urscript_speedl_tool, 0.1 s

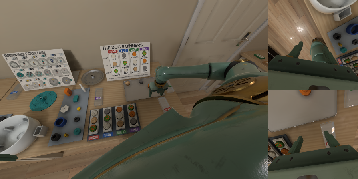R 156 544 357, 0 100 -1, 99 0 17, 74. L -535 476 -40, 0 100 0, 55 0 83, 69. Base. Camera 637, 0 80 60, 100 0 0

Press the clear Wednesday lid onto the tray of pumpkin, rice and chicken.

speedl(in_tool([0.136, 0.178, 0.001, 0.00, 0.00, 0.00]), a=5) # right
rq_move(83) # right
speedl(in_tool([0.000, 0.000, 0.000, 0.00, 0.00, 0.00]), a=5) # left
rq_move(95) # left
set_base([0.000, 0.000, 0.00])
